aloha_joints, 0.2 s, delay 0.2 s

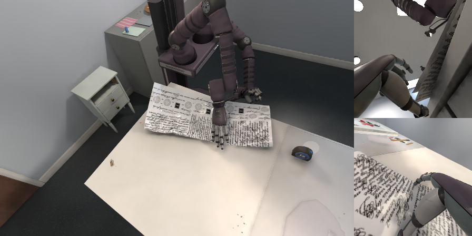R joints -14 43 -47 113 42 -16 15, 538 -488 902, 31 6 -95, 32 -94 5, 114, tips 18 -44 127, 22 118 138, 4 171 116, -18 161 111, -41 136 96. L joints 13 115 41 56 95 79 156, 630 -250 909, 78 -62 5, 9 3 -100, 65, tips 15 13 139, 15 -97 141, 7 -35 80, -9 -32 70, -22 -31 62. Torso joints 595. Camera 664 -994 1754, -40 42 -81, 83 54 -13
[0.222, 2.001, 0.719, 0.980, 1.663, 1.371, 2.731, 0.57, 0.015, 0.013, 0.139, 0.015, -0.097, 0.141, 0.007, -0.035, 0.080, -0.009, -0.032, 0.070, -0.022, -0.031, 0.062, -0.244, 0.742, -0.822, 1.978, 0.726, -0.272, 0.264, 1.00, 0.018, -0.044, 0.127, 0.022, 0.118, 0.138, 0.004, 0.171, 0.116, -0.018, 0.161, 0.111, -0.041, 0.136, 0.096, 0.595]

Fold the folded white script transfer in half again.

[0.119, 2.044, 0.760, 0.799, 1.681, 1.336, 2.817, 0.57, 0.015, 0.013, 0.139, 0.015, -0.098, 0.141, 0.007, -0.035, 0.080, -0.009, -0.032, 0.070, -0.022, -0.031, 0.062, -0.239, 0.750, -0.814, 1.977, 0.727, -0.277, 0.266, 1.00, 0.017, -0.043, 0.127, 0.022, 0.115, 0.139, 0.004, 0.171, 0.116, -0.018, 0.161, 0.111, -0.041, 0.136, 0.096, 0.594]
